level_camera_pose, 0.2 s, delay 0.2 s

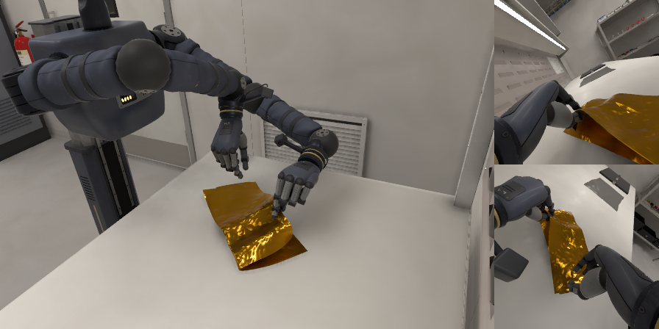R -48 469 799, 20 98 3, -38 11 -92, 11, tips 15 28 124, 15 65 125, 7 44 75, -10 40 66, -21 39 59. L 28 478 620, -43 75 -51, 31 65 70, 0, tips 15 -38 125, 17 -52 126, 6 -45 63, -10 -42 56, -22 -42 51. Camera 1381, -4 49 87, 100 8 0
R488617450520598503462511408011t500500500i500500500m500500500r500500500l500500500 L507619405457575449531565570000t500500500i500500500m500500500r500500500l500500500

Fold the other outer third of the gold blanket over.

R489609450520598503462511408020t500493500i500508500m500500499 Lt505462480i508537478m500500501
